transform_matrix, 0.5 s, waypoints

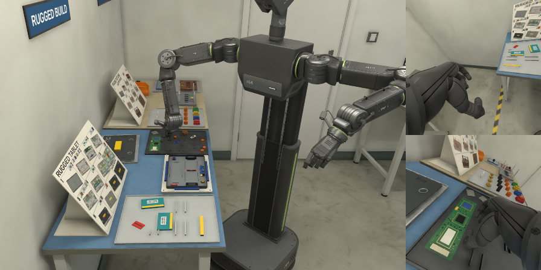R 294 -471 41, 24 -26 -93, -73 -69 0, 18, tips 14 18 90, 14 61 92, 6 37 62, -9 33 56, -18 33 50. L 400 374 307, 0 -31 -95, -100 0 0, 30, tips 13 -10 91, 13 -69 92, 5 -37 62, -8 -33 56, -18 -32 49. Base. Camera 1325 710 875, -67 -58 -46, -67 75 3
right matrix: 0.643 -0.726 0.244 0.294 -0.678 -0.687 -0.262 -0.471 0.357 0.003 -0.934 0.041; gripper: 0.018; thumb: 0.014 0.018 0.090; index: 0.014 0.061 0.092; middle: 0.006 0.037 0.062; ring: -0.009 0.033 0.056; little: -0.018 0.033 0.050
left matrix: 0.000 -1.000 0.001 0.400 -0.951 0.000 -0.309 0.374 0.309 -0.001 -0.951 0.307; gripper: 0.030; thumb: 0.013 -0.010 0.091; index: 0.013 -0.069 0.092; middle: 0.005 -0.037 0.062; ring: -0.008 -0.033 0.056; little: -0.018 -0.032 0.049
base: 0.000 0.000 0.000

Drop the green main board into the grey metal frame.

right matrix: 0.642 -0.727 0.244 0.305 -0.678 -0.687 -0.262 -0.510 0.358 0.003 -0.934 0.017; thumb: 0.014 0.018 0.091
left matrix: 0.002 -1.000 -0.003 0.399 -0.950 -0.001 -0.312 0.374 0.312 0.004 -0.950 0.307; thumb: 0.014 -0.010 0.091; index: 0.013 -0.069 0.091
base: 0.000 0.000 0.001
